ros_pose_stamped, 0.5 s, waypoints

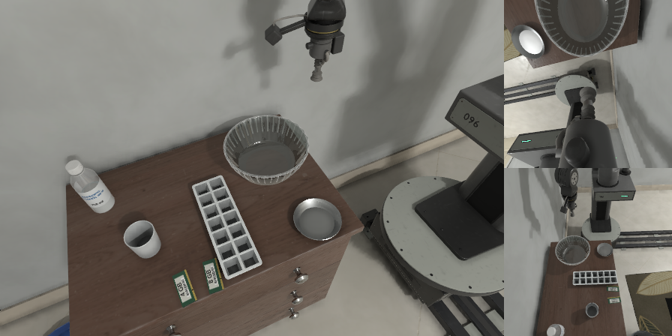R 447 -236 234, 0 0 -100, 0 -100 0, 40. Camera 759 215 607, -20 -60 -77, -92 39 -6
pose: {position: {x: 0.4470, y: -0.2363, z: 0.2338}, orientation: {x: -1.000, y: 0.000, z: 0.000, w: 0.000}}
gripper: {position: 0.0400}

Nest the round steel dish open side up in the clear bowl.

pose: {position: {x: 0.5100, y: -0.0957, z: 0.1335}, orientation: {x: -1.000, y: 0.000, z: 0.000, w: 0.000}}
